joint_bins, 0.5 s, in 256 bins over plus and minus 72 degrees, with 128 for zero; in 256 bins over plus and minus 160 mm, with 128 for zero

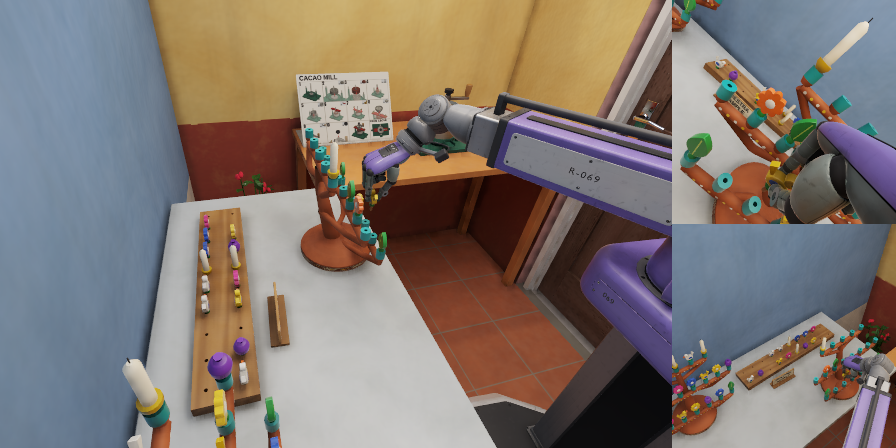R joints 59 89 34 37 -69 -71, 441 -429 1011, 8 -6 -100, 100 7 7, 0, tips 17 39 121, 16 63 122, 7 32 70, -8 29 64, -17 31 56. Torso joints 710. Base. Camera 683 267 1468, -17 -78 -60, -98 18 4

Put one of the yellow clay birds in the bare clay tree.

130 122 146 132 128 125 0 128 128 128 128 128 128 128 128 128 128 128 128 128 128 128 128 128 128 128
